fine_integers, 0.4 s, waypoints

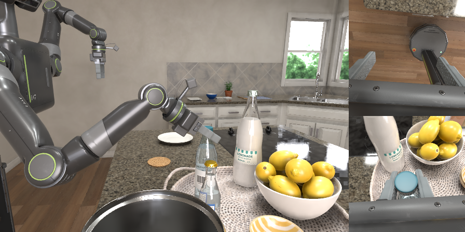R 716 -318 1122, 82 7 -57, 8 -100 0, 30. L 311 320 1276, 0 0 -100, 0 -100 0, 110. Camera 519 -894 1308, 15 97 -21, 99 -15 0
71648,-31790,112219,-27500,-1134,-14296,2970,31104,31960,127592,-31414,7,34,11000

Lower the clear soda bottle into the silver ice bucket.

71622,-31763,113163,-27489,-1149,-14341,33,31123,31943,127594,-31413,0,23,11000
